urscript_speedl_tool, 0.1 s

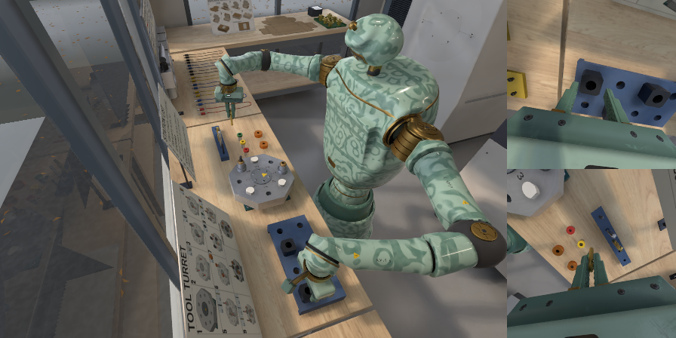R -114 614 909, -2 100 1, -100 -2 7, 9. L 136 720 230, 0 100 0, -28 0 96, 48. Base. Camera 1621, -2 73 69, 100 3 0

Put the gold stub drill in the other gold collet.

speedl(in_tool([0.172, -0.186, 0.005, 0.00, 0.00, 0.00]), a=5) # right
rq_move(255) # right
speedl(in_tool([0.000, 0.000, 0.000, 0.00, 0.00, 0.00]), a=5) # left
rq_move(144) # left
set_base([0.000, 0.000, 0.00])
